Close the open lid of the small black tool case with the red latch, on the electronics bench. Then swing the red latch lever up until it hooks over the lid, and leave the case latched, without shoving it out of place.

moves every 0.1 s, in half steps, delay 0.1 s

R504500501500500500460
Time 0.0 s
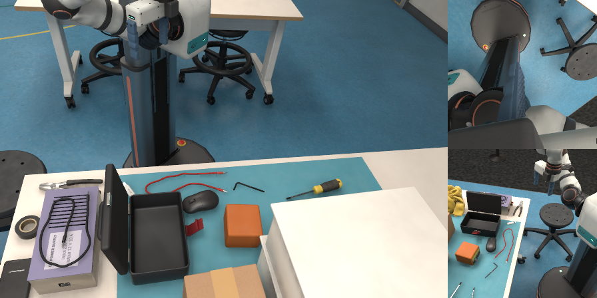C545 R470613457500600500445500416096e411588451

R509506482497504505460
R518514451492512515460
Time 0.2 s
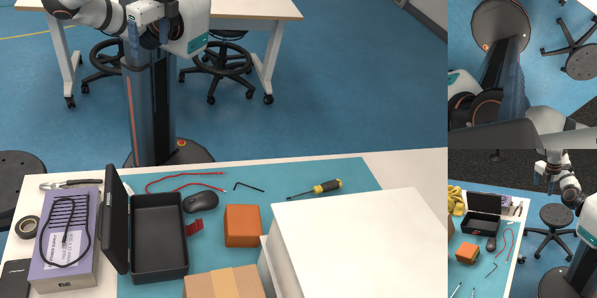C545 R470614455499600499444498417074e412587451

R527520426489518520476
R530526413489522520500
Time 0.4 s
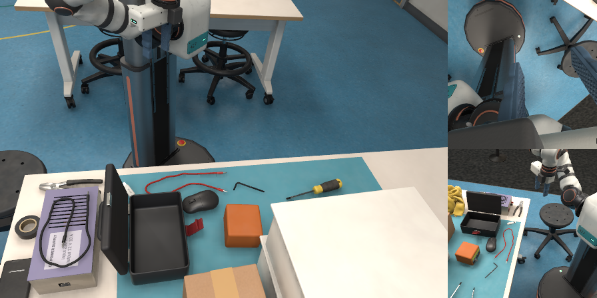C545 R473616447491599496439491421050e416582450

R523528407487524517500
R513530406488524514500
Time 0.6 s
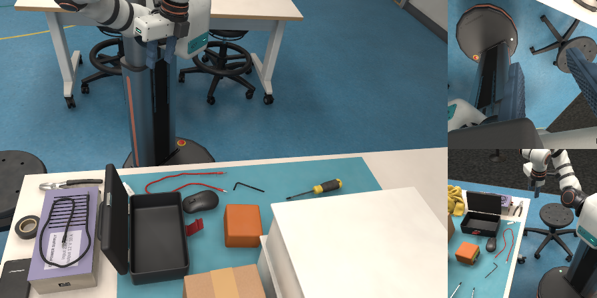C545 R476619437483598494433484427050e421580447

R507532407489526510500
R502534408490526508500
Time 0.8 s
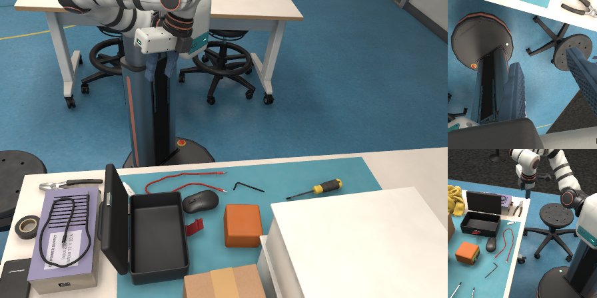C545 R476623426479597493427479435050e425581443

R496536408491528504500
R492536409492528500500
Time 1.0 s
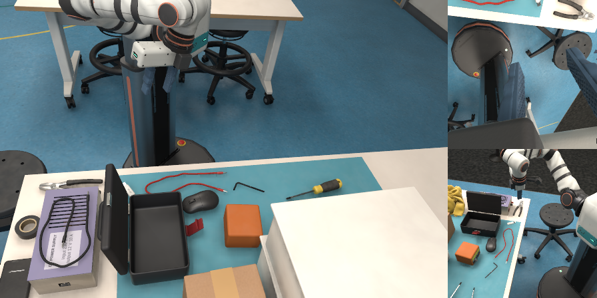C545 R476627416476597493421477443050e427584439

R485538412494528499500
R478542414496528499500
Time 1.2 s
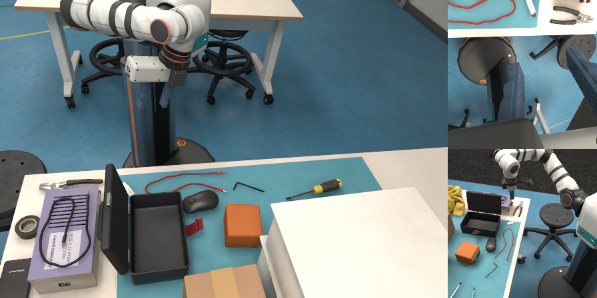C545 R474631406476597494415477452050e428588435

R472542415499528498500
R465540415499528496500
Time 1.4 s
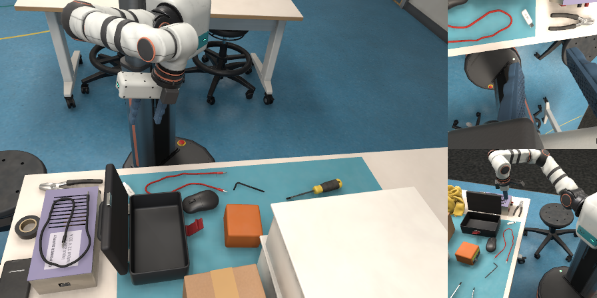C545 R471636396477597498410478462050e429593432

R461538418499528496500
R456538421501526496500
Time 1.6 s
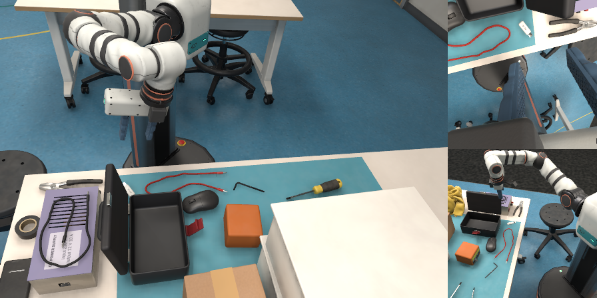C545 R467640387479598501406480471050e430596430

R458536430501524496500
R462532439500522498500
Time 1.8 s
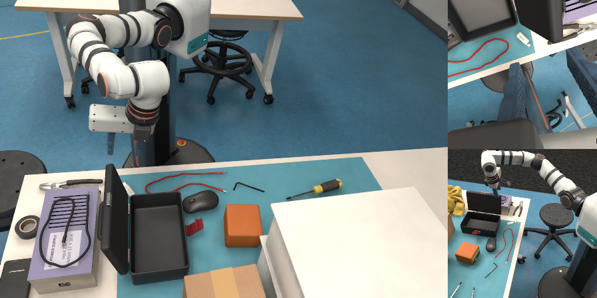C545 R462645379481598504404482480050e432596429

R473520460498514500500
R490506483
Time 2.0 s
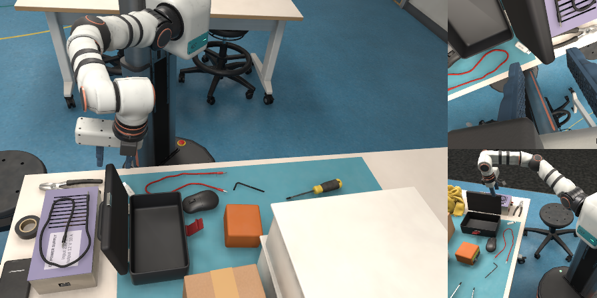C545 R458648374482598506403483485050e435596428

hold
hold
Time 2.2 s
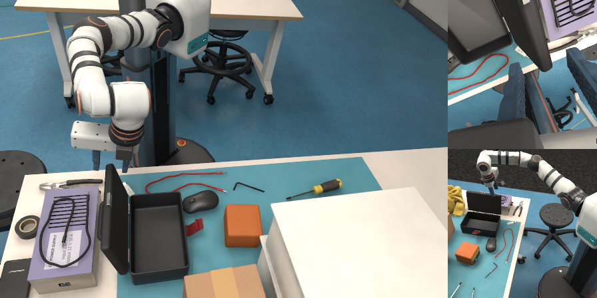C545 R458648373482598505403483486050e435596428

hold
R500500502
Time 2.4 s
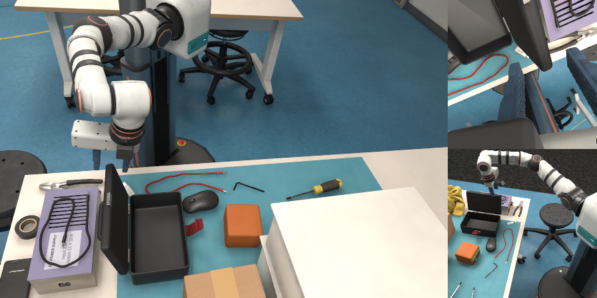C545 R458648373482598505403483486050e435596428

R499506504
R495528511500502498500
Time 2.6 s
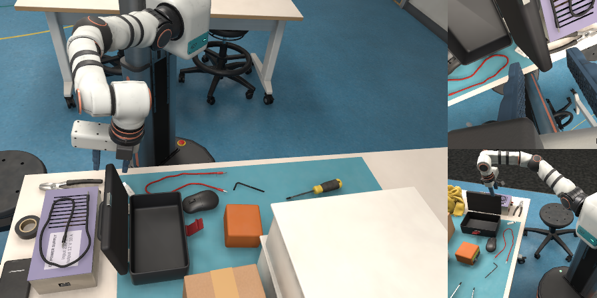C545 R458648373482598505403482486050e435597428

R498546516
R517542516498498500500
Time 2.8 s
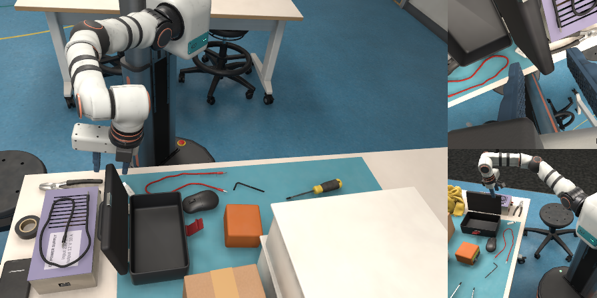C545 R458653375483598505402484487050e432602427

R539528518496496501500
R555518518489496503500
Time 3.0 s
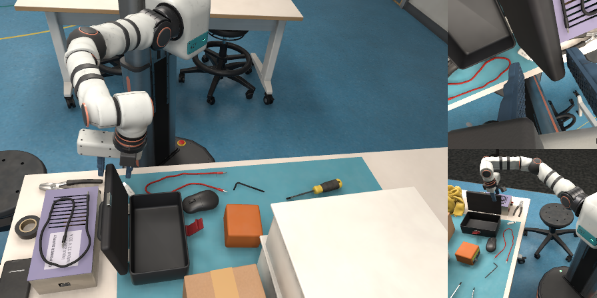C545 R461657376482598503403483486050e432602427

R565516514483494504500
R566520514482492506500
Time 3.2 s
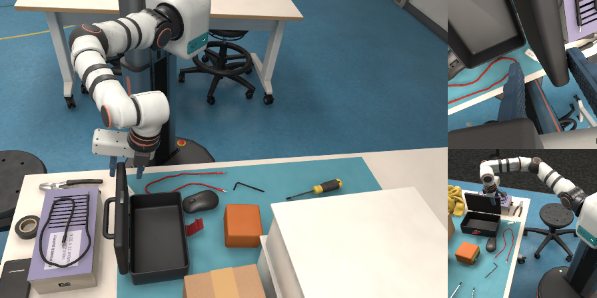C545 R469659378480598496403480485050e434599427

R562524515482492508500
R558532516484492508500
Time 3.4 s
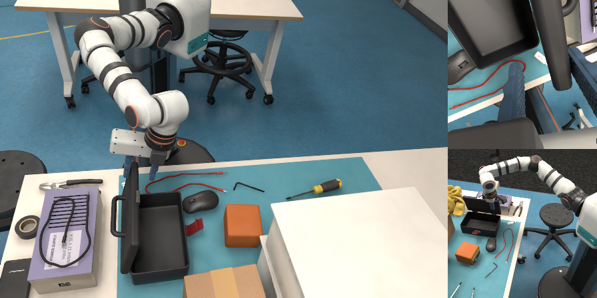C545 R475662379476597489405475483050e439594427

R554540515487494511508
R550546513488496514500
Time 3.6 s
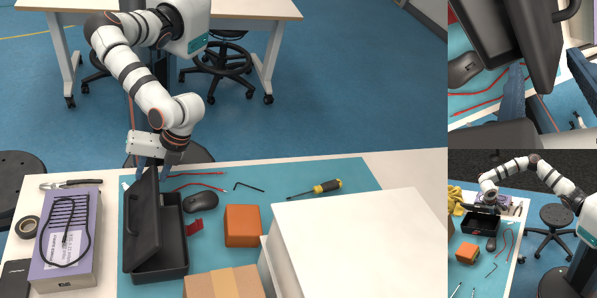C545 R481666381472595483406469483050e447590427

R545548509490496514521
R533546508492496515500
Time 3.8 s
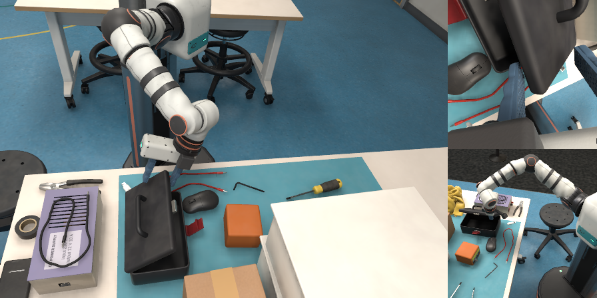C545 R486672382467592479409463483071e458588426

R523542508494496515500
R515538506496496509500
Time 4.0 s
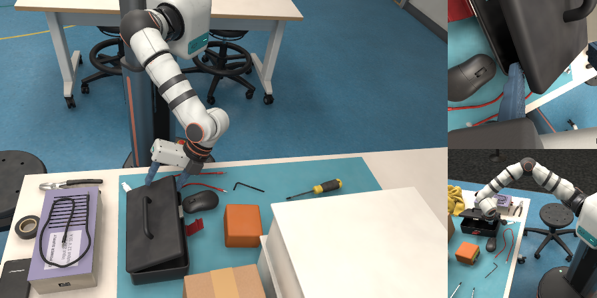C545 R489677383461589477412457482071e466589426

R510534502497498503500
R505528503500500502500
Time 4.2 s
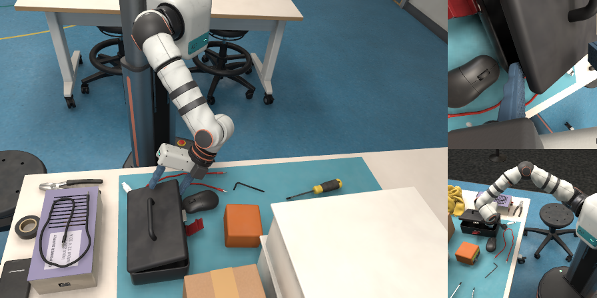C545 R490681383460588476412455482071e470591426

R505522503
R509516504
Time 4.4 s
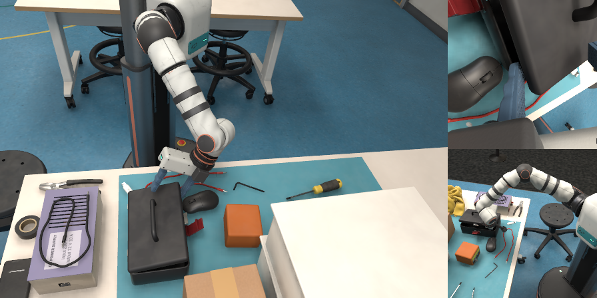C545 R491684383459588476413455482071e473592426

R514510503
R516508504
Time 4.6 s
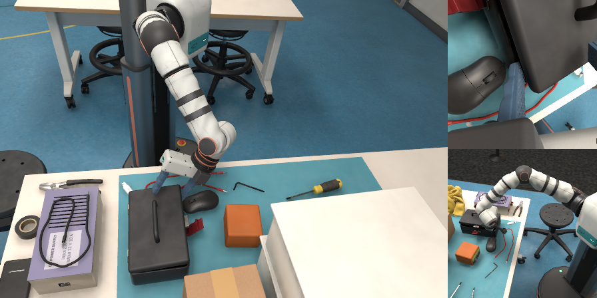C545 R492686383459588476413455482071e475593426

R519506505499498498500
R528500505496488491500
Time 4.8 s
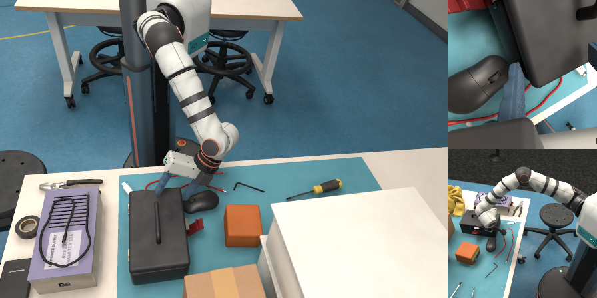C545 R494686384460588475413455482071e477594426

R538496505496480484500
R544490498495476480500
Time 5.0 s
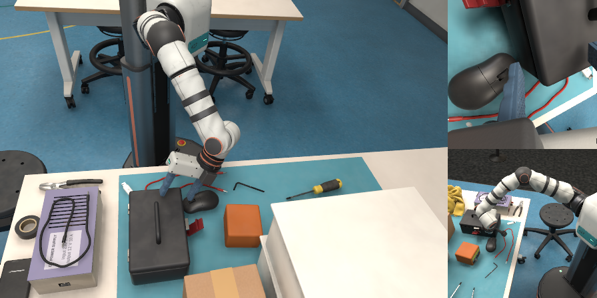C545 R499686384467590471412460476071e476592427

R548488489493474478460
R552486480490474475460
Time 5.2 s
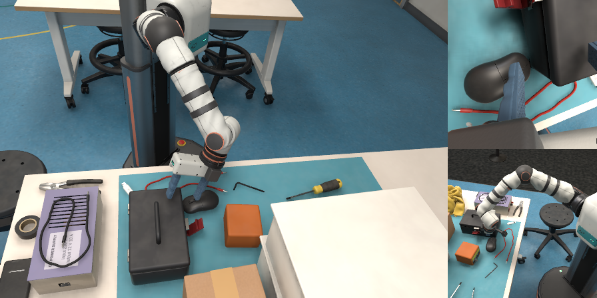C545 R504685383478591466412466468071e475590428

R555484470488476474460
R549482452486480474460
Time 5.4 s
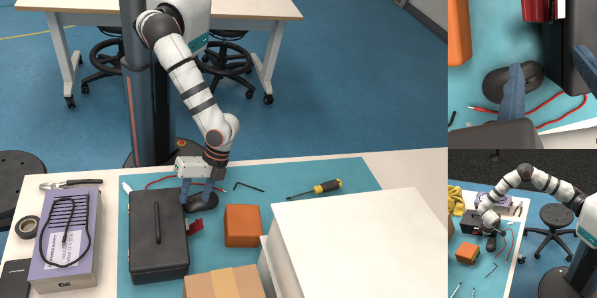C545 R510684379490591461412473460032e474589428

R540480438483486475469
R524484436488492483500
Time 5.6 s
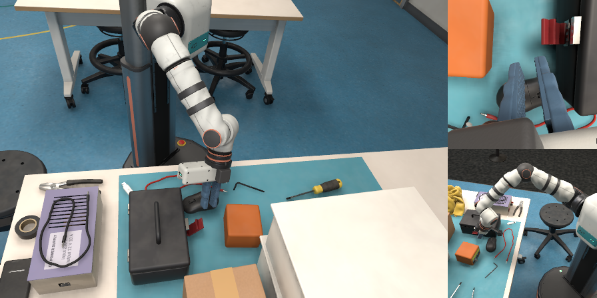C545 R515682372501589455412479457000e473590427

R511488447494496490500
R503492470
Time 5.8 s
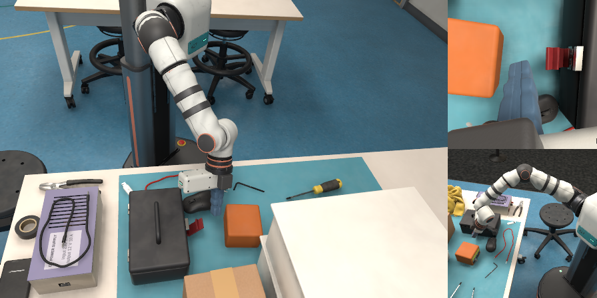C545 R516681366505588454412482455000e472593426

hold
hold
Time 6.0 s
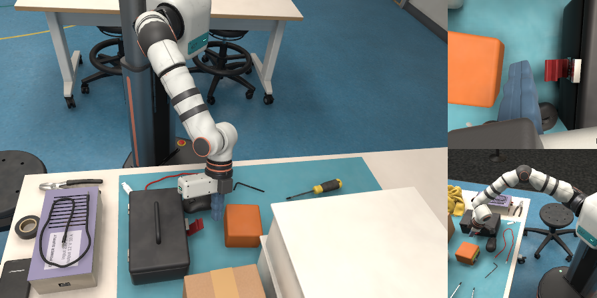C545 R516680365505588453412482455000e472593425

hold
R500498502498500500500
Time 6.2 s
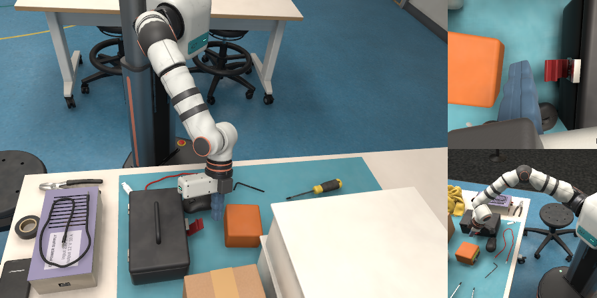C545 R516680365506588453412482455000e472593426

R498504501
R497522503
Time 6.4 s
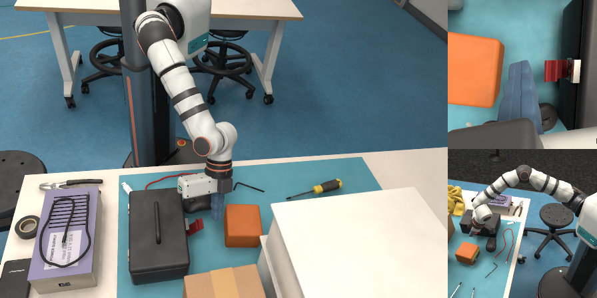C545 R516681365506588453412482456000e472593425

R495540503
R494546500
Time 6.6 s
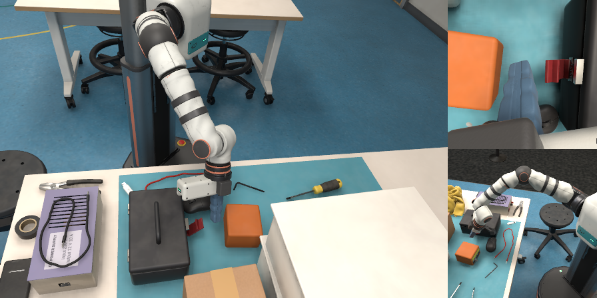C545 R516685365506588453412482456000e474595425

R492540500
R484516500
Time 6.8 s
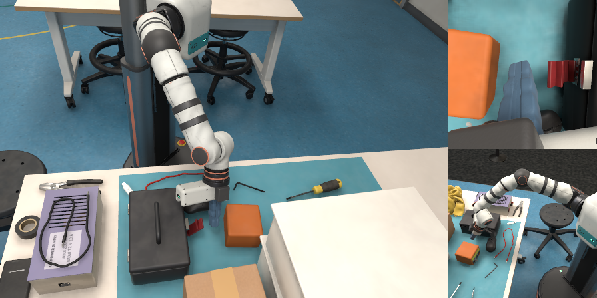C545 R515690364506588453412482455000e475598424

R476492498
R476478498
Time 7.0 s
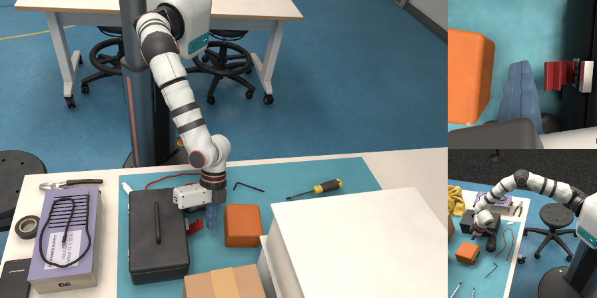C545 R513690364506588453412482456000e472598424

R480474497
R480476497
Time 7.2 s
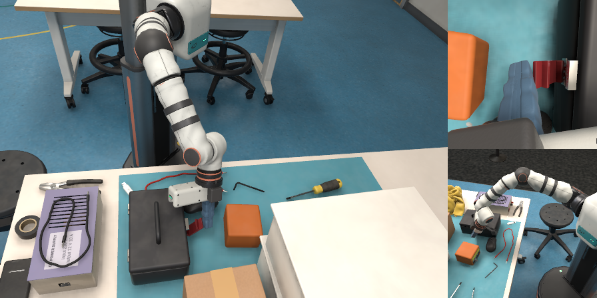C545 R510687363506588453412482455000e469596424

R476480498
R474484498
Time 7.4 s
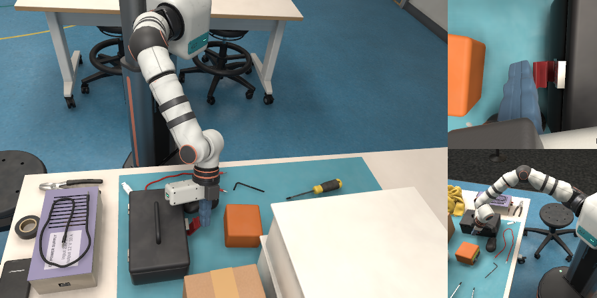C545 R508685363506588453412482455000e465595423

R474486496
R484490498
